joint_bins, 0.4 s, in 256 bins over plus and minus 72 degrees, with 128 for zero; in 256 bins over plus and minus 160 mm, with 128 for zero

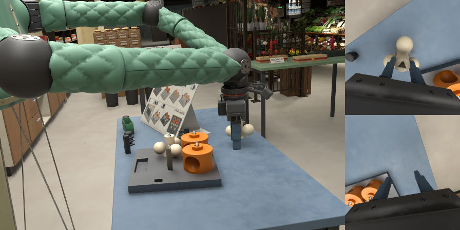R joints 75 38 -85 81 -101 83 -139, 908 -241 1017, 0 0 -100, 2 -100 0, 62. L joints 90 29 -121 70 101 -61 12, 944 228 933, 0 0 -100, -45 -90 0, 37. Torso joints 858. Base. Camera 870 -1137 1354, -14 95 -27, 99 12 -8

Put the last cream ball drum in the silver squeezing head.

128 128 128 127 128 128 128 144 137 129 127 148 125 126 135 1 130 128 128 128
